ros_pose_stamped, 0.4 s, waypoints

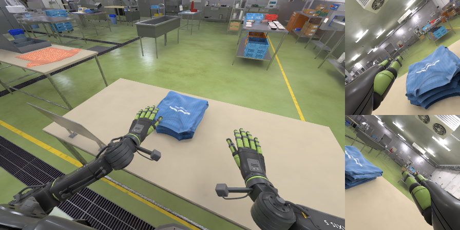R 410 -150 974, 54 3 -84, 84 4 54, 29, tips 56 104 74, 26 143 96, 5 154 102, -17 145 98, -40 124 84. L 448 208 984, 53 1 -85, -85 -2 -53, 30, tips 55 -104 74, 26 -144 97, 5 -153 102, -18 -145 98, -40 -122 85. Base. Head 14 43. Camera 102 21 1438, 71 18 -68, 25 -97 0
right_pose: {position: {x: 0.4096, y: -0.1500, z: 0.9742}, orientation: {x: 0.662, y: 0.695, z: 0.203, w: 0.193}}
right_gripper: {position: 0.0295}
right_thumb: {thumb_x: 0.0559, thumb_y: 0.1040, thumb_z: 0.0742}
right_index: {index_x: 0.0264, index_y: 0.1435, index_z: 0.0963}
right_middle: {middle_x: 0.0047, middle_y: 0.1535, middle_z: 0.1015}
right_ring: {ring_x: -0.0175, ring_y: 0.1446, ring_z: 0.0978}
right_little: {little_x: -0.0397, little_y: 0.1244, little_z: 0.0836}
left_pose: {position: {x: 0.4478, y: 0.2077, z: 0.9842}, orientation: {x: -0.686, y: 0.673, z: -0.195, w: 0.197}}
left_gripper: {position: 0.0296}
left_thumb: {thumb_x: 0.0552, thumb_y: -0.1040, thumb_z: 0.0740}
left_index: {index_x: 0.0265, index_y: -0.1438, index_z: 0.0965}
left_middle: {middle_x: 0.0047, middle_y: -0.1532, middle_z: 0.1021}
left_ring: {ring_x: -0.0177, ring_y: -0.1448, ring_z: 0.0977}
left_little: {little_x: -0.0396, little_y: -0.1225, little_z: 0.0852}
base: {forward: 0.0000, left: 0.0000, turn_left: 0.000}
head: {pan: 0.252, tilt: 0.750}

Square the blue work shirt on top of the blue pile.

finished: true
